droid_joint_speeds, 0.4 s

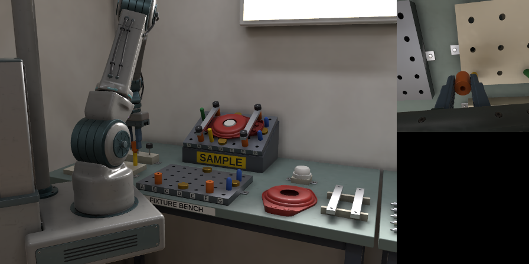R joints -39 28 31 113 -23 47 46, 266 404 105, 3 -4 -100, -62 79 -5, 23. Torso joints 500. Base. Camera -140 -925 455, 44 87 -22, 90 -45 0

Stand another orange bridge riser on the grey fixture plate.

[0.39, 0.05, -0.08, -0.06, -0.17, 0.04, -0.36, 1.00, -0.001, 0.000, 0.000, 0.000]
